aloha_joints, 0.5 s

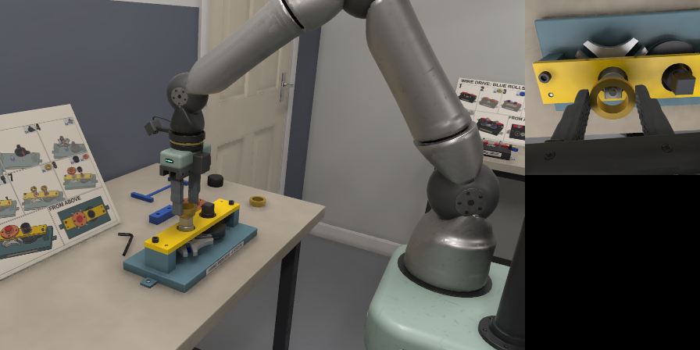R joints -17 28 -5 103 3 50 10, 535 112 984, 0 0 -100, 1 -100 0, 45. Torso joints 544. Camera 52 833 1360, 38 -86 -33, -90 -43 8
[-0.298, 0.486, -0.095, 1.795, 0.055, 0.868, 0.173, 0.41, 0.544]

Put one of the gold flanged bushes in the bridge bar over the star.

[-0.297, 0.502, -0.093, 1.803, 0.057, 0.843, 0.171, 0.36, 0.544]
